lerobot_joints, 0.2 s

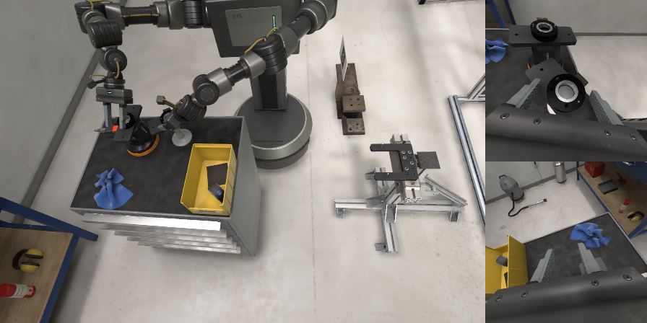R joints 129 60 -107 109 -73 -16 -36, 613 -440 1054, 73 -11 -67, -15 -99 0, 46. L joints 102 -24 -105 41 -31 52 -104, 511 -309 954, -31 -71 -63, -92 40 0, 94. Torso joints 588. Camera 1118 170 1772, -45 -18 -87, -11 98 -15
{"right_j1.pos": 129.1, "right_j2.pos": 59.9, "right_j3.pos": -106.6, "right_j4.pos": 108.6, "right_j5.pos": -73.1, "right_j6.pos": -15.7, "right_j7.pos": -36.1, "right_grip.pos": 42, "left_j1.pos": 101.9, "left_j2.pos": -23.6, "left_j3.pos": -105.2, "left_j4.pos": 41.1, "left_j5.pos": -30.7, "left_j6.pos": 51.7, "left_j7.pos": -103.8, "left_grip.pos": 85, "t1.pos": 587.9}

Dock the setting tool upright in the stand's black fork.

{"right_j1.pos": 129.1, "right_j2.pos": 59.9, "right_j3.pos": -106.6, "right_j4.pos": 108.6, "right_j5.pos": -73.1, "right_j6.pos": -15.7, "right_j7.pos": -36.1, "right_grip.pos": 42, "left_j1.pos": 101.9, "left_j2.pos": -23.6, "left_j3.pos": -105.2, "left_j4.pos": 41.1, "left_j5.pos": -30.7, "left_j6.pos": 51.6, "left_j7.pos": -103.8, "left_grip.pos": 85, "t1.pos": 587.9}
